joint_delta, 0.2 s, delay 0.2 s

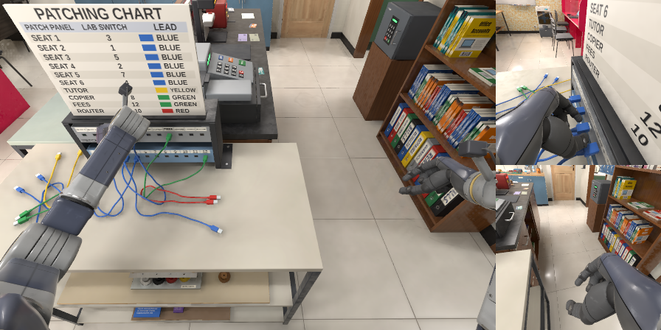R joints 77 35 -40 113 47 -90 32, 458 -371 1058, 28 45 -85, 85 -53 0, 15, tips 15 25 124, 15 68 125, 6 43 74, -10 40 66, -22 39 59. L joints 33 58 -54 62 -3 -79 120, 696 394 997, 62 3 -78, 5 -100 1, 10, tips 14 -29 124, 15 -65 125, 7 -43 67, -10 -42 60, -22 -41 53. Torso joints 633. Base. Head 0 47. Camera 113 0 1494, 68 0 -73, 0 -100 0

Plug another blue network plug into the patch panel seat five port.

Rt500500500i500499500m500500500r500500500l500500500 L511492496511499518491501t501501500i500500500m499499505r500501505l501502505 B500500500 E499500
